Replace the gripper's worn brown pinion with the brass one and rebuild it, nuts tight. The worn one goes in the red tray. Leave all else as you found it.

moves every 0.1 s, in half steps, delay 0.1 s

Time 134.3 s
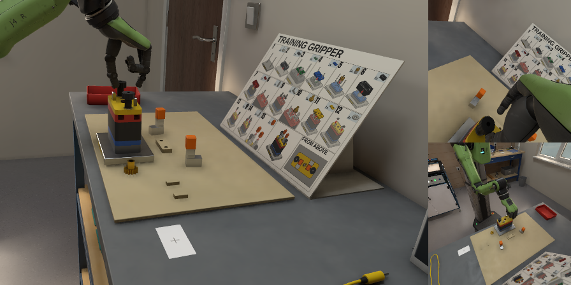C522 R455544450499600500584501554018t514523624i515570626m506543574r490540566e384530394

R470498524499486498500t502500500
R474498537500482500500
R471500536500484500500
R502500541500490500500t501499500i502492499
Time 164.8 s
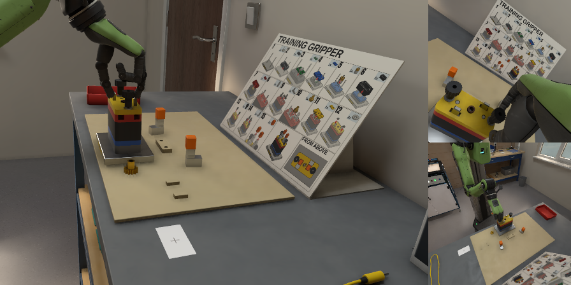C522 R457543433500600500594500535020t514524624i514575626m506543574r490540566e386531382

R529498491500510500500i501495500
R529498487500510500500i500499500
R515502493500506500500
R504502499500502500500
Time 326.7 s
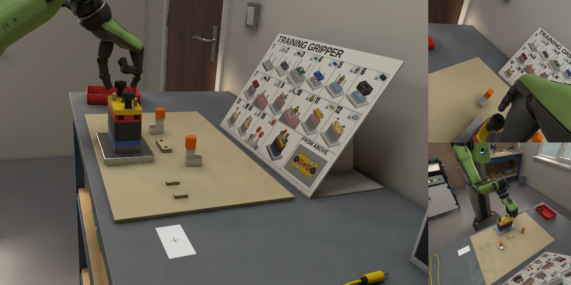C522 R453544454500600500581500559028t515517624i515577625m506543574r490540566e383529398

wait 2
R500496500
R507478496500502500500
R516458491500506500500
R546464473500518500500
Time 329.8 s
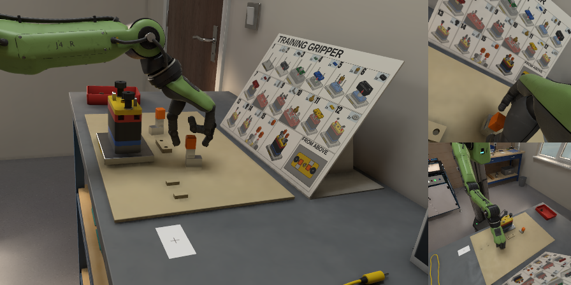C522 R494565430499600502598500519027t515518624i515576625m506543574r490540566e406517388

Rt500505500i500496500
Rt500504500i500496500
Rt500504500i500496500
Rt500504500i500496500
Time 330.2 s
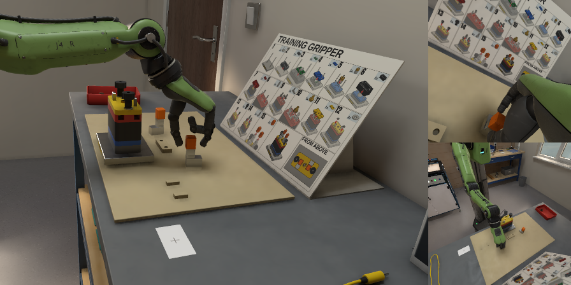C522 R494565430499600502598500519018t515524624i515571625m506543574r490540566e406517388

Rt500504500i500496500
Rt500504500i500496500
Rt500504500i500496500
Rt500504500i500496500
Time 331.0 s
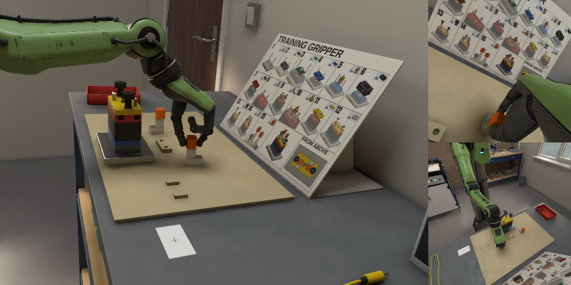C522 R494565430500600502598500518008t515531625i515563626m506543574r490540566e406517388

Rt501509497i501492497m500500497r500500498
Rt502514496i502489496r500500497
R500498500t501513496m500500497
R500488500i502489497m500500497r500500497
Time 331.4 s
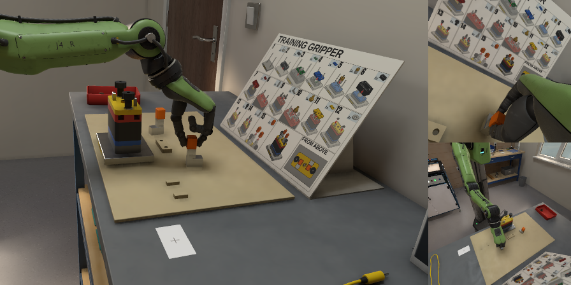C522 R494565430499600502598500518006t516532624i516562625m506544571r490540563e406517388

R500472500m500500497r500500497
R498448501500502500500m500500497
R496426501500504500500i501488496m500500497r500501497
R485412505
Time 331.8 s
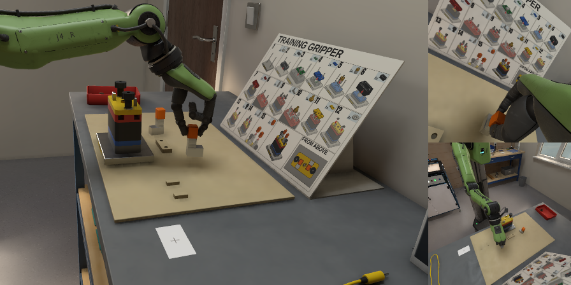C522 R493555430500600502599500517006t515533624i516563625m507544567r490541560e406516388

R471410507500500500500m500500497r500501497
R457414509500498500500
R449418511500496500500
R438428515499492502500m500501498r500501499
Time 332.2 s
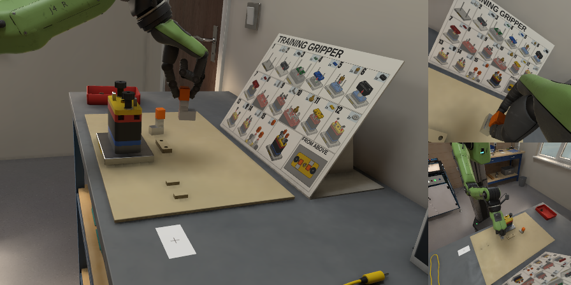C522 R485536432501600502598499518006t515533624i515563625m507544564r490542557e405518387

R426442518499488502500
R414468520498484501500
R408490520498480501500
R416500519501480502500
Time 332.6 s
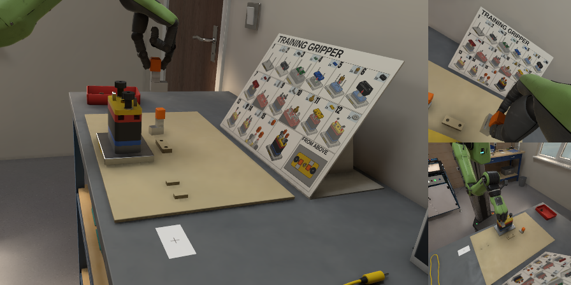C522 R468528435500600501596499529006t515533624i515563625m507545563r490543556e399523389

R434502516501484502500
R462504512499490502500
hold
hold
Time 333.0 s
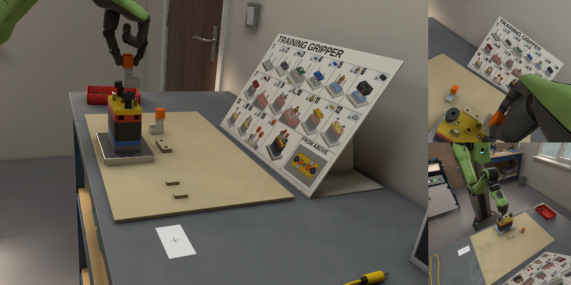C522 R459529437500600501593500536006t515533624i515563625m507545563r490543556e393526390

hold
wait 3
R498498501
hold
hold
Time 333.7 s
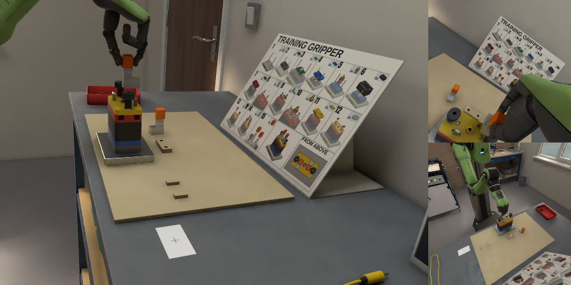C522 R459529437499600501593500536006t515533624i515563625m507545563r490543556e393526390

hold
R500502500
R500508500
R500512500502500499500
R500510500
R500510500
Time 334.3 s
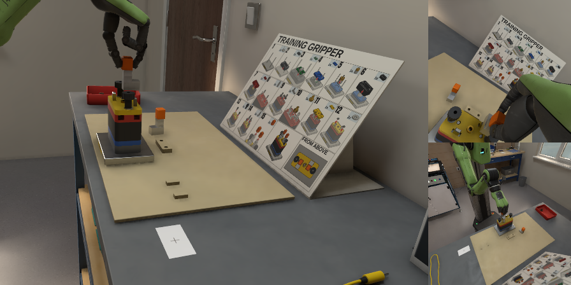C522 R459530437499600502593500536006t515533624i515563625m507545563r490543556e392527389

R500510500
R500512500
R500512500
R500512500
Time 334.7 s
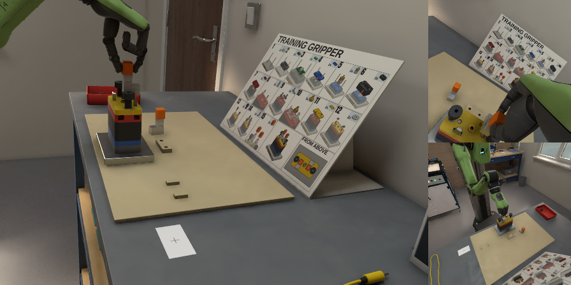C522 R459533438500600502593500536006t515533624i515563625m507545563r490543556e391527388

R498510501
R498510501
R500510500
R500512500
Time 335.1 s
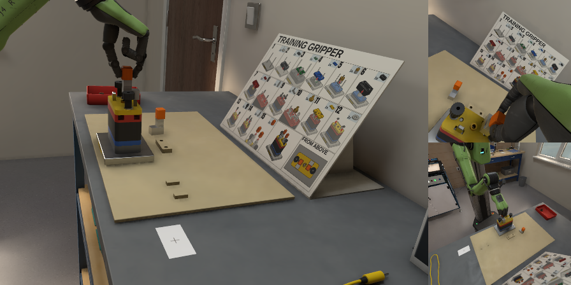C522 R459535438499600502593500536006t515533624i515563625m507545563r490543556e390528388

R500512500
R500510500
R500510500
R500508500
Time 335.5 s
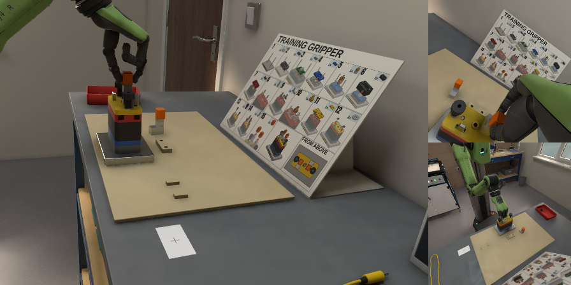C522 R459538438499600502593500536006t515533624i515563625m507545563r490543556e389529387

hold
R500504500
hold
hold
R500500500
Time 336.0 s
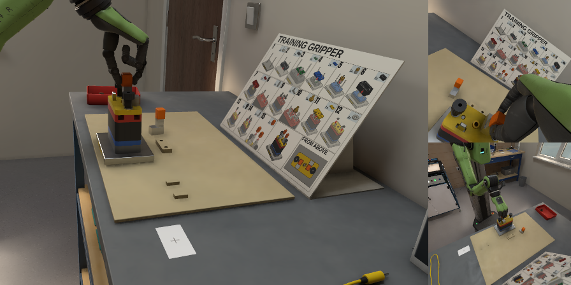C522 R459538438500600502593500536006t515532624i515562625m507545563r490543556e389529387

hold
hold
hold
R500500500
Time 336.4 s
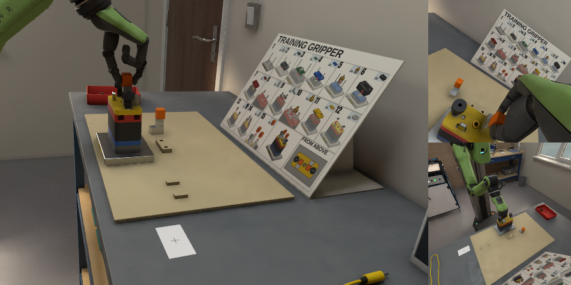C522 R459538437499600502593500536006t515532624i515562625m507545563r490543556e389529387

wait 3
Rt501509498i501492498
Rt500503499i500497499
Rt500499500i500501500
Rt500498500i500502500
Rt500497500i500503500
Rt500496500i500504500
Rt500488500i500511500m500499505r500499504
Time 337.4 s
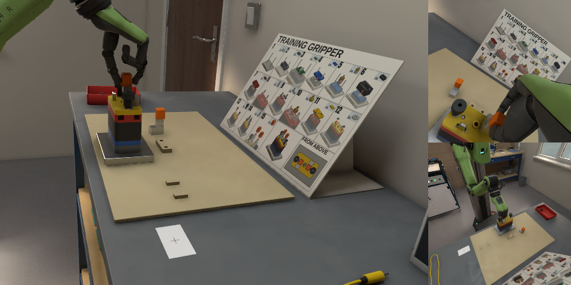C522 R459538437499600502593500536011t515529624i515565625m507545563r490543556e389529387

Rm500498507r500499505
Rm500498507r500499505
Rm500500506r500499505
Rr500499505
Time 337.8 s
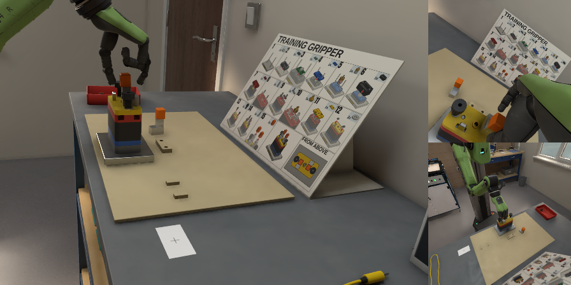C522 R459538437499600502593500536026t515518624i515575625m507543570r490541562e389529387

Rm500501503
hold
Ri500501500
R500496500
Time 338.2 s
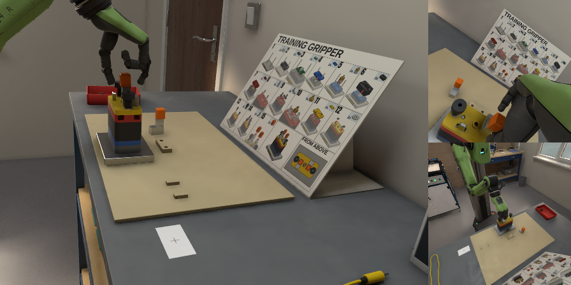C522 R459538437499600502593500536027t515518624i515576625m507544574r490540566e389529387

R500476500500502500500
R504458505502504501500
R511460530502498501500
R522472558502490501500
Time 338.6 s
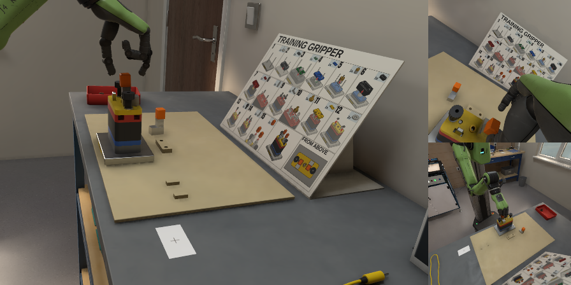C522 R460532440499600504593500536028t515518624i515576625m507544574r490540566e392526391

R528486579502484501500
R531498589504484501500
R531516589504486501500
R530532585504488501500
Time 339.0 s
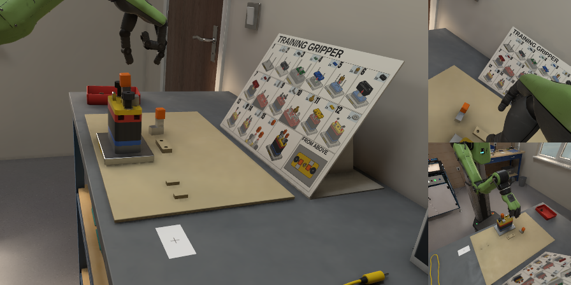C522 R466531458497600506589500546028t515517624i515577625m507544574r490540566e397519404

R528550577504490501500
R524564566504494501500
R518574551504498501500
R512578538504500501500
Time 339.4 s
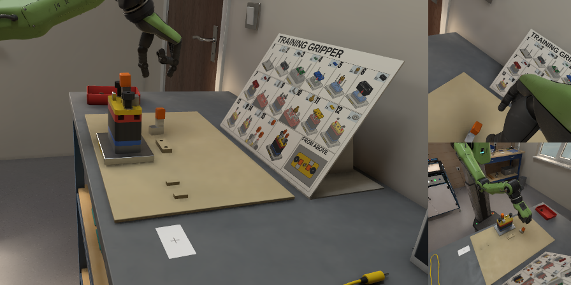C522 R471544472494600508586501551028t515518624i515577625m507544574r490540566e398514411

R506572521504502501500
R502560508504504499500
R500536500
hold
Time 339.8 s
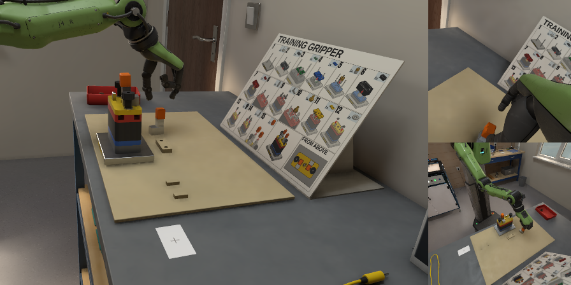C522 R472556475494599510587500550028t515517624i515577625m507544574r490540566e398514411

hold
R500500500500500500500
hold
R500504500
R500520500
R502538499
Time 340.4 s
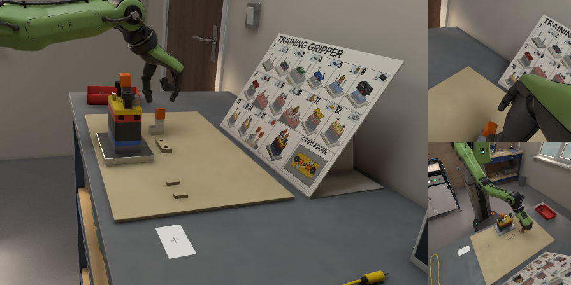C522 R472557475494599510587500550028t515517624i515577625m507544574r490540566e397514411

R502544499
R500538500
R500522500
hold
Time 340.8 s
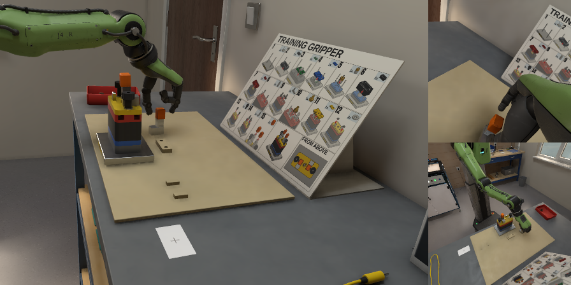C522 R472565475494599510587500550028t515517624i515577625m507544574r490540566e398514411

hold
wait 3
R499500498
hold
hold
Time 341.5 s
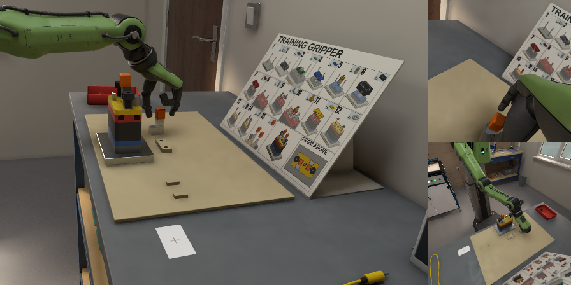C522 R472565475494599510587500550028t515517624i515577625m507544574r490540566e398514411

hold
Rt500505500i500496500
hold
Rt500505500i500496500
Rt500504500i500496500
Rt500504500
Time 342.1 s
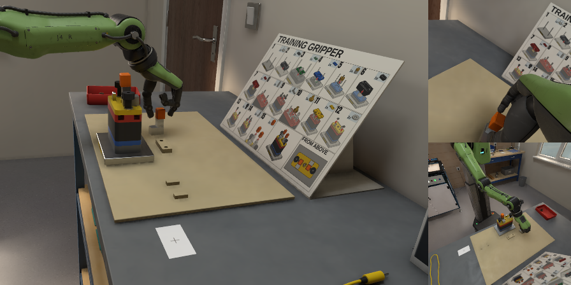C522 R472565475494599510587500550020t515523624i515572625m507544574r490540566e398514411

Rt500504500i500496500
Rt500504500i500497500
Rt500504500i500497500
Rt500504500i500497500
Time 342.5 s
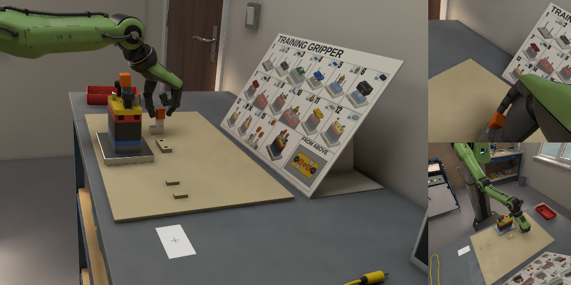C522 R472565475494599510587500550014t515527624i515568625m507544574r490540566e398514411

Rt500504500i500497500
Rt500504500i500496500
Rt500504500
Rt500499500i500496500
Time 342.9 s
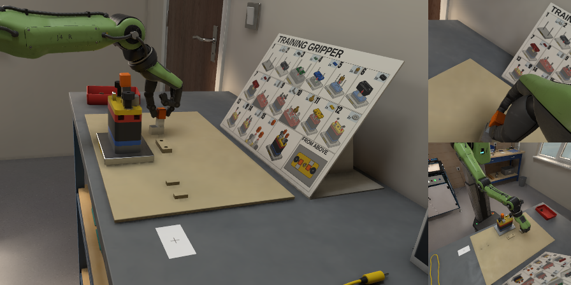C522 R472565475494599510587500550008t516531625i515565625m507544574r490540566e398514411

Rt500504499i500497499
Rt500509497i501493498m500500497r500500498
Rt501514496i502490497r500500497
R500492500m500500497
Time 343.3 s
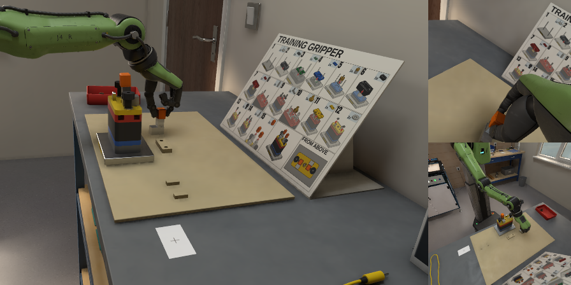C522 R472565475494599510587500550006t515532624i515563625m507544572r490540565e398514411

R500476500i501489496m500500497r500500497
R499450498m500500497r500500497
R497422497m500500497
R493402490500502500500i502489497m500500497r500501497
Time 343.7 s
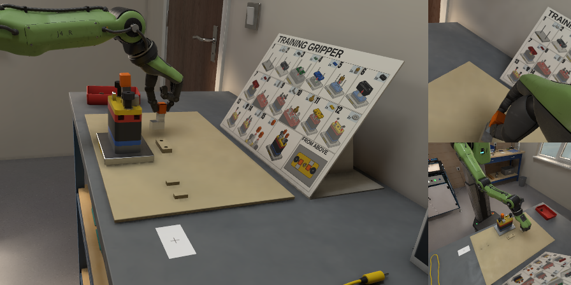C522 R472558475494599510587500550005t515533624i515563625m507544569r490540561e397514411

R485394477
R476398461500504500500m500500497r500501497
R467406447500506500500
R457430434499510502500m500500497r500501498
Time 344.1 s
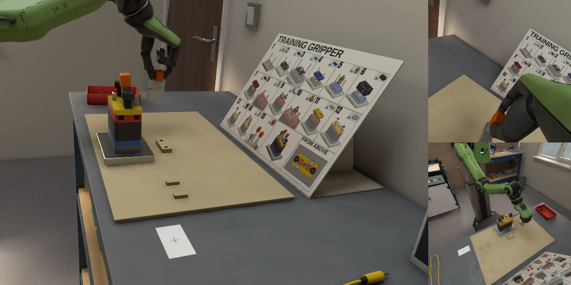C522 R469536469495599511588499548006t515533624i516563625m507544565r490542558e396517408

R447460420499512502500
R445486416499514502500
R453500427499512502500m500501499r500501499
R468502451498508501500
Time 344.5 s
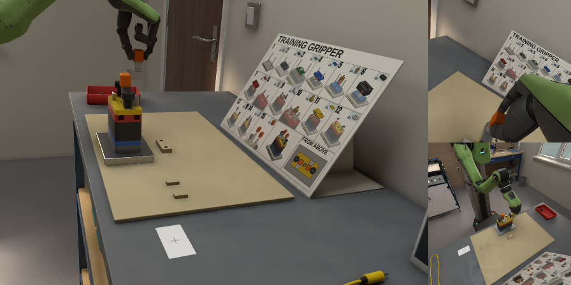C522 R458528452496599511592499539006t515533624i516563625m507544563r490543556e391525398

R485502479498504501500
R497502497
hold
hold
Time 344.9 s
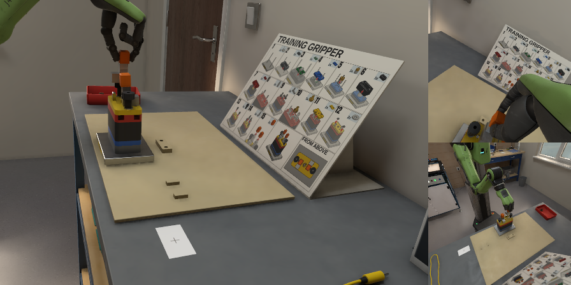C522 R455529448496599511593500537006t515533624i516563625m507545562r489543555e390526396

hold
R500502500
R500508500500502500500
R499512498
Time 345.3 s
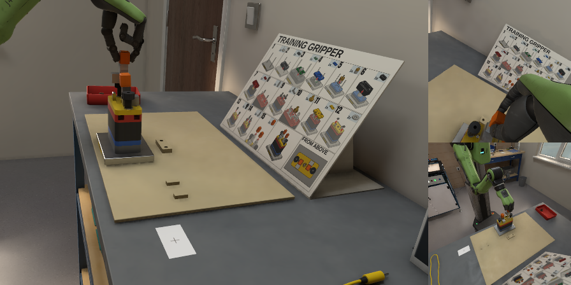C522 R455529448496599511593500537006t515533624i516563625m507545562r489543555e390526396

R499512498500502500500
R499510498502502499500
R499510498
R500510500500502500500
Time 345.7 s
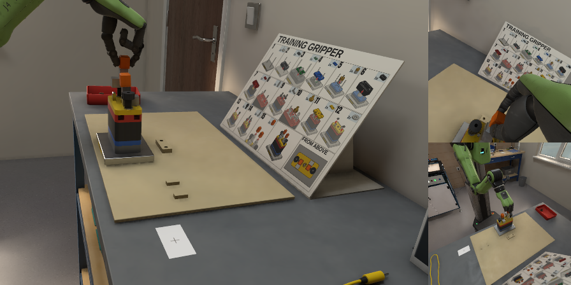C522 R455532447496599512593500536006t515533624i516563625m507545562r489543555e389527395

R500512500
R500512500
R498512501500500500500
R498510501
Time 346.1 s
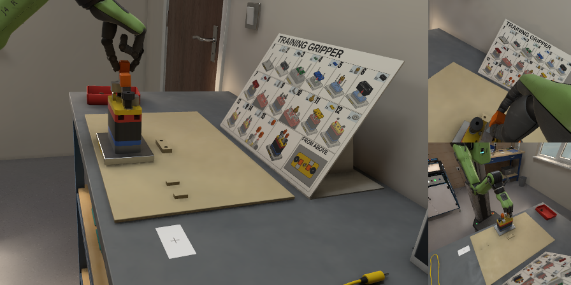C522 R455534447496599512594500535006t515533624i516563625m507545562r489543555e388528394

R498512501
R500516500
R498518499
R500500500500500500500
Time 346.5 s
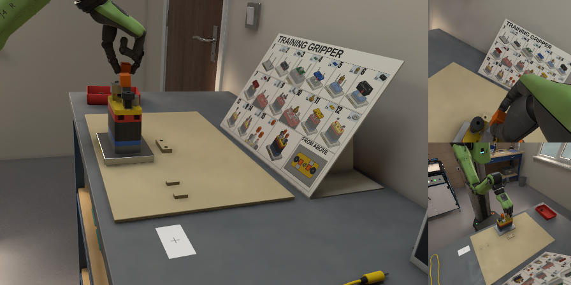C522 R456535447496599512594499535005t515535623i515565625m507545562r489543555e387528394

R498496501t502507498
R501492502500500500500
Rt502510497i502487496
hold
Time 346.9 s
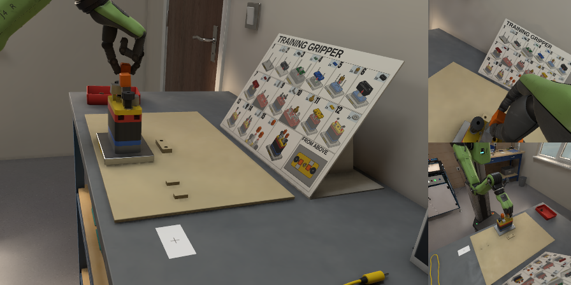C522 R455535447496599512594500535006t516534624i516564625m507545562r489543555e387528394

hold
R498488499
R498478499
R500482500501500502500
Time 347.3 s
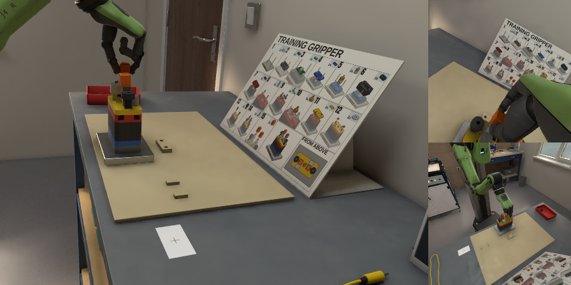C522 R455534447496599512594500535006t517533624i516563625m507545562r489543555e388528394

R500494500
hold
R500500500500500500500t500511497
hold
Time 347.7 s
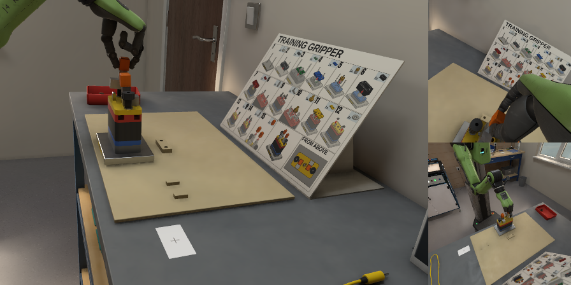C522 R455532447495599512594500535006t517533624i516563625m507545562r489543555e389527395

R500502500498496499500
R501508502496494499500
R501510502498496499500
R501510502
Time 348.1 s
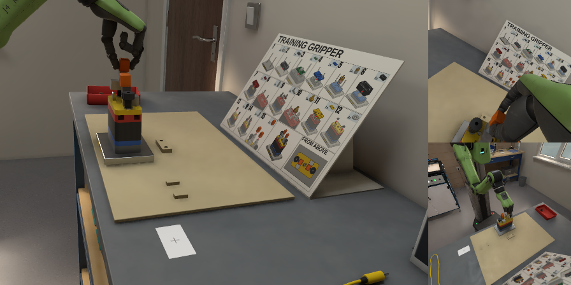C522 R455533447495599510593501537006t516533624i516563625m507545562r489543555e388527395

R500510500
R500510500
R500510500
R500512500
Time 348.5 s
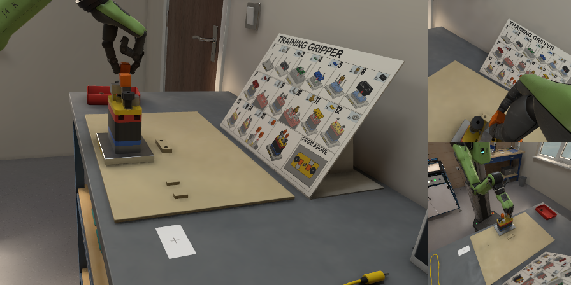C522 R456535447496599510593500538006t516533624i516563625m507545562r489543555e388528394

R500512500
R500510500
R498508501
R498508501
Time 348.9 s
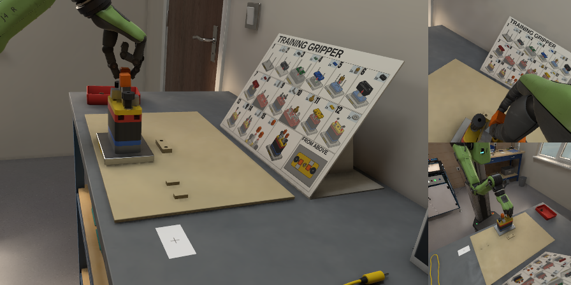C522 R456538447496599510593500538006t516533624i516563625m507545562r489543555e387529393

R500506500
hold
hold
Rt500506498i500494498
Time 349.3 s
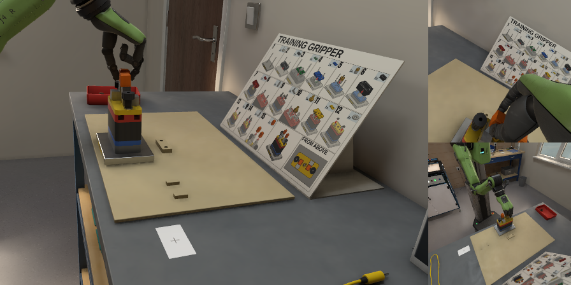C522 R455538448496599510593500538006t516533624i516563625m507545562r489543555e386529393

Rt499500500i500500501
Rt500499500i500502500
Rt500498500i500503500
Rt500496500i500503500
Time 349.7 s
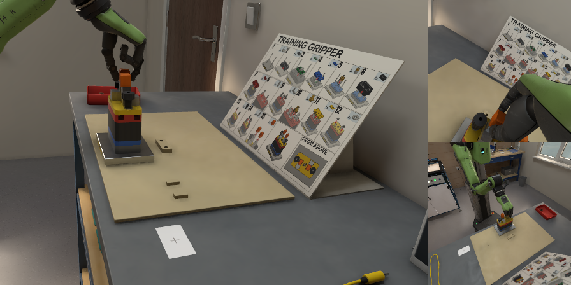C522 R455539447496599510593500538009t516531624i516565625m507545562r489543555e386529393

Rt500489500i500508500m500499503r500499502
Rt500482500i500516500m500498507r500499505
Rt500477500i500522500m500498507r500499505
Rt499484500i499515500m499500506r500499505
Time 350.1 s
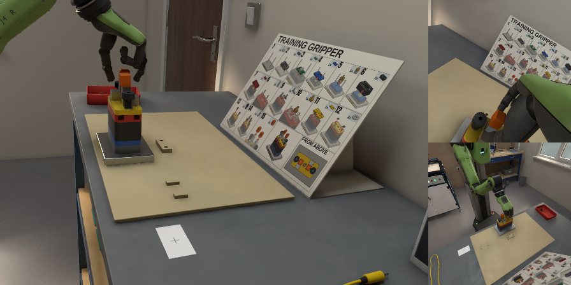C522 R455539447496599510593500538034t516513625i515582625m507543569r490542560e386529393

Rm499501505r500499505
Rr500499504
Rt500499500i500501500r500499503
Rm500500501
